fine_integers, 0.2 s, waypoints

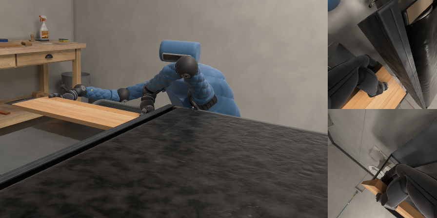R 922 -11 794, 60 69 41, 29 28 -91, 18, tips 17 29 121, 25 63 124, 6 64 124, -14 61 122. L 536 381 804, 62 79 0, 26 -21 94, 14, tips 17 -34 123, 25 -68 125, 6 -61 125, -13 -57 121. Camera 896 1792 1249, -30 -92 -26, -95 29 6
92180,-1119,79388,-11101,3938,-6634,1812,1735,2866,12119,2496,6293,12419,560,6364,12445,-1377,6051,12174,53571,38148,80364,9960,18114,20494,1385,1702,-3401,12262,2538,-6754,12476,560,-6119,12491,-1348,-5725,12118

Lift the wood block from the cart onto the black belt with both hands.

92137,-1166,80256,-10617,3811,-6700,316,1937,5157,11375,2292,4359,11652,560,5185,11969,-1276,5041,11783,53488,38135,80487,9992,18003,20617,0,2049,-6321,10893,2333,-4690,11743,560,-4916,11888,-1357,-5716,12119
